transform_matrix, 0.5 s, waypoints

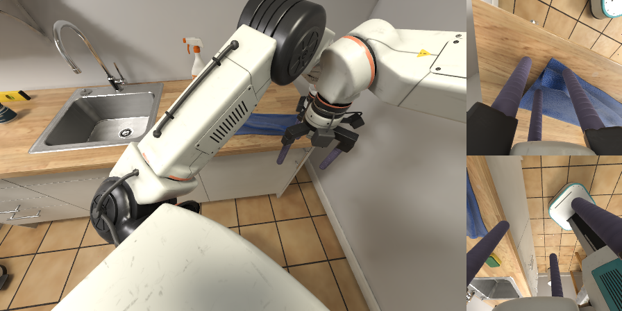R 431 52 1113, 0 0 -100, 0 -100 0, 116. L 723 115 937, 0 0 -100, -98 19 0, 62. Camera 113 44 1474, 45 35 -82, 62 -79 0
right matrix: 1.000 -0.001 -0.002 0.431 -0.001 -1.000 -0.001 0.052 -0.002 0.001 -1.000 1.113; gripper: 0.116
left matrix: -0.190 -0.982 -0.001 0.723 -0.982 0.190 -0.001 0.115 0.001 0.001 -1.000 0.937; gripper: 0.062

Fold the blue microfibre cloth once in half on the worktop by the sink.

right matrix: 1.000 0.000 -0.003 0.432 -0.001 -1.000 -0.002 0.053 -0.003 0.002 -1.000 1.112
left matrix: -0.191 -0.982 -0.005 0.721 -0.982 0.191 0.000 0.110 0.001 0.005 -1.000 0.937
